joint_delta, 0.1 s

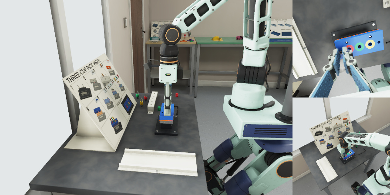R joints 110 -10 130 119 10 54 -163, 379 157 950, 1 2 -100, -5 -100 -2, 9. Torso joints 280. Camera 389 923 1314, 9 -92 -38, -100 -8 -2

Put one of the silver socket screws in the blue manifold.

R441478431493526514737491
